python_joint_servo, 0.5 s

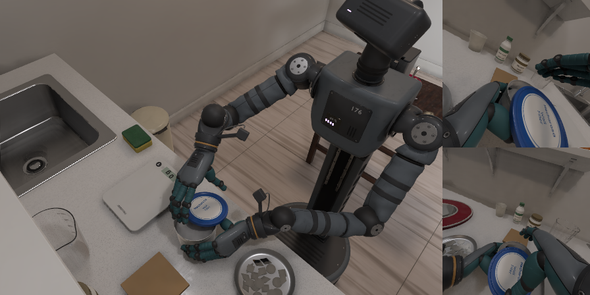R joints 49 29 -21 104 45 -84 36, 546 -112 125, 15 39 -91, 98 7 19, 96, tips 15 -27 114, 22 121 115, 4 121 116, -13 122 112, -28 115 94. L joints 35 5 -39 85 17 -37 85, 578 -108 41, 25 -89 -38, -96 -27 0, 96, tips 15 8 123, 21 -106 123, 4 -102 126, -13 -100 122, -28 -99 105. Torso joints 715. Camera 825 220 822, -48 -47 -74, -70 71 0
right.servo_j([0.864, 0.499, -0.366, 1.820, 0.792, -1.472, 0.624])
right.gripper.move(0.096)
right.move_thumb(0.015, -0.027, 0.114)
right.move_index(0.022, 0.121, 0.115)
right.move_middle(0.004, 0.121, 0.116)
right.move_ring(-0.013, 0.122, 0.112)
right.move_little(-0.028, 0.115, 0.094)
left.servo_j([0.616, 0.089, -0.676, 1.482, 0.305, -0.644, 1.479])
left.gripper.move(0.096)
left.move_thumb(0.015, 0.008, 0.123)
left.move_index(0.021, -0.106, 0.123)
left.move_middle(0.004, -0.102, 0.126)
left.move_ring(-0.013, -0.100, 0.122)
left.move_little(-0.028, -0.099, 0.105)
torso.move(0.715)

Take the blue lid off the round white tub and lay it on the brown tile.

right.servo_j([0.682, 0.534, -0.327, 1.921, 0.743, -1.314, 0.612])
right.move_thumb(0.015, -0.028, 0.114)
right.move_index(0.021, 0.121, 0.115)
right.move_little(-0.029, 0.118, 0.091)
left.servo_j([0.617, 0.091, -0.676, 1.481, 0.311, -0.644, 1.479])
left.gripper.move(0.082)
left.move_thumb(0.014, -0.032, 0.123)
left.move_index(0.020, -0.083, 0.127)
left.move_middle(0.003, -0.083, 0.125)
left.move_ring(-0.011, -0.090, 0.123)
left.move_little(-0.028, -0.100, 0.105)
